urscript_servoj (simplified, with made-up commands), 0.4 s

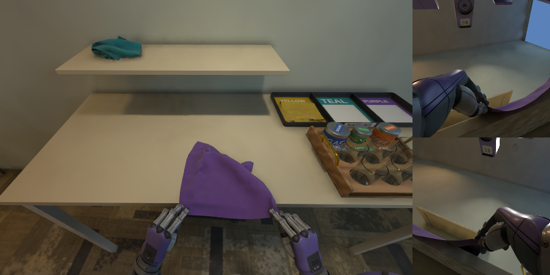R joints 59 54 -116 96 -106 -101 144, 348 -186 819, 91 37 -16, 15 6 99, 0, tips 14 53 121, 22 56 127, 5 35 117, -10 43 56. L joints 1 -1 -1 88 152 -67 -153, 360 66 808, 87 -49 -7, -7 4 -100, 0, tips 14 -39 125, 24 -49 125, 5 -48 126, -10 -41 62. Torso joints 413. Base. Head 0 46. Camera 173 0 1295, 70 0 -72, 0 -100 0
right: servoj([1.0224, 0.9475, -2.0319, 1.6773, -1.8584, -1.7698, 2.5132])
right: rq_move(255)
right: set_thumb([0.014, 0.053, 0.121])
right: set_index([0.022, 0.056, 0.127])
right: set_middle([0.005, 0.035, 0.117])
right: set_ring([-0.010, 0.043, 0.056])
left: servoj([0.0131, -0.0233, -0.0178, 1.5338, 2.6593, -1.1754, -2.6713])
left: rq_move(255)
left: set_thumb([0.014, -0.039, 0.125])
left: set_index([0.024, -0.049, 0.125])
left: set_middle([0.005, -0.048, 0.126])
left: set_ring([-0.010, -0.041, 0.062])
set_torso([0.413])
set_base([0.000, 0.000, 0.0000])
set_head([0.0014, 0.7986])

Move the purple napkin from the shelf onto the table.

right: servoj([1.0273, 0.9530, -2.0315, 1.6867, -1.8551, -1.7619, 2.5134])
right: set_thumb([0.019, 0.073, 0.109])
right: set_index([0.020, 0.035, 0.118])
right: set_middle([0.005, 0.034, 0.118])
right: set_ring([-0.010, 0.042, 0.056])
left: servoj([0.0121, -0.0234, -0.0179, 1.5426, 2.6577, -1.1684, -2.6675])
left: set_thumb([0.016, -0.055, 0.120])
left: set_index([0.022, -0.042, 0.122])
left: set_middle([0.005, -0.041, 0.122])
left: set_ring([-0.010, -0.042, 0.057])
